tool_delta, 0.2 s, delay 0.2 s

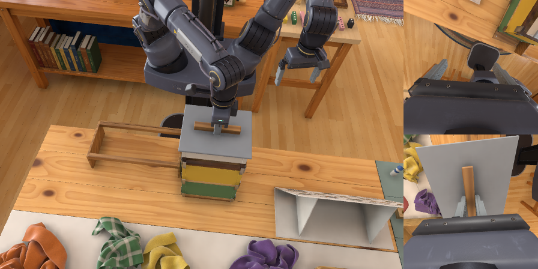R 93 769 565, 0 100 0, 9 0 100, 20. L 348 731 738, 0 100 0, -99 0 -16, 110. Camera 1122, 5 82 57, 100 -6 0

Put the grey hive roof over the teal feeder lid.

R501500529500500500490 L500500500
